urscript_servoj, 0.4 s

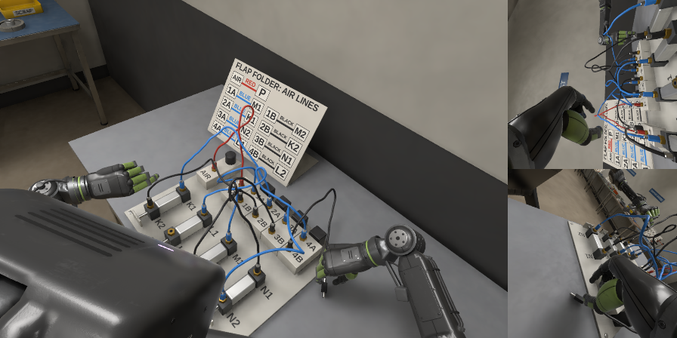R joints 20 56 -19 96 100 -88 -81, 384 -294 64, 4 10 -99, -15 98 10, 13, tips 15 27 124, 15 67 125, 6 43 74, -10 40 66, -21 39 60. L joints 16 62 -26 107 -30 31 37, 503 199 206, 84 -42 -35, 24 85 -46, 17, tips 15 -24 125, 15 -70 125, 7 -44 74, -10 -40 66, -21 -39 59. Torso joints 460. Base. Camera -16 -129 826, 70 8 -71, 17 -98 6
servoj([0.3457, 0.9695, -0.3232, 1.6810, 1.7459, -1.5414, -1.4195]) # right
rq_move(221) # right
set_thumb([0.015, 0.027, 0.124]) # right
set_index([0.015, 0.067, 0.125]) # right
set_middle([0.006, 0.043, 0.074]) # right
set_ring([-0.010, 0.040, 0.066]) # right
set_little([-0.021, 0.039, 0.060]) # right
servoj([0.2868, 1.0734, -0.4548, 1.8682, -0.5204, 0.5428, 0.6537]) # left
rq_move(209) # left
set_thumb([0.015, -0.024, 0.125]) # left
set_index([0.015, -0.070, 0.125]) # left
set_middle([0.007, -0.044, 0.074]) # left
set_ring([-0.010, -0.040, 0.066]) # left
set_little([-0.021, -0.039, 0.059]) # left
set_torso([0.460])
set_base([0.000, 0.000, 0.0000])

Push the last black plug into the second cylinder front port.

servoj([0.5318, 0.8934, -0.4437, 1.5169, 1.7195, -1.7085, -1.2610]) # right
rq_move(222) # right
set_thumb([0.014, 0.027, 0.124]) # right
set_index([0.015, 0.066, 0.125]) # right
set_ring([-0.010, 0.041, 0.065]) # right
servoj([0.2859, 1.0736, -0.4540, 1.8686, -0.5198, 0.5432, 0.6532]) # left
set_base([0.000, 0.000, -0.0001])
